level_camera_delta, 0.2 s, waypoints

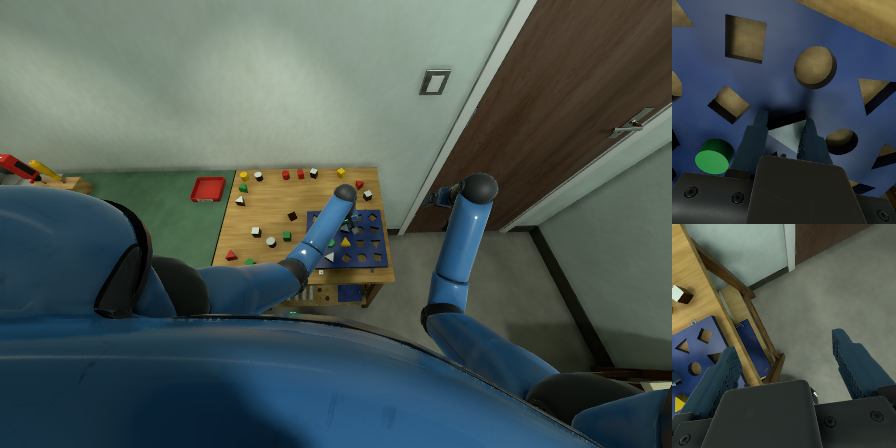R 349 607 417, 11 90 42, 97 0 -26, 94. L 31 817 447, 0 100 -1, 98 0 21, 33. Base. Camera 1636, 0 87 50, 100 0 0

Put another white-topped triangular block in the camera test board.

R500500500 L500501500499500500467 B500500500
